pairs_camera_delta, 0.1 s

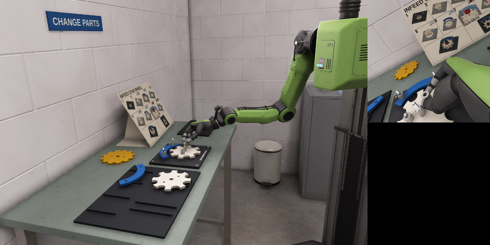R 14 77 1288, -58 69 -43, -70 -15 70, 4, tips 15 34 124, 15 62 125, 7 45 66, -10 42 58. Base. Camera 512, -5 -96 -29

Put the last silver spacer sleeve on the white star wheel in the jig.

position x=+1 y=+2 z=+1 rotation rx=+0.1 ry=-0.3 rz=-0.1 grip=-4 thumb thumb_x=+1 thumb_y=+5 thumb_z=-1 index index_x=+1 index_y=-6 index_z=-2 middle middle_x=+0 middle_y=+0 middle_z=+0 ring ring_x=+0 ring_y=+0 ring_z=+0
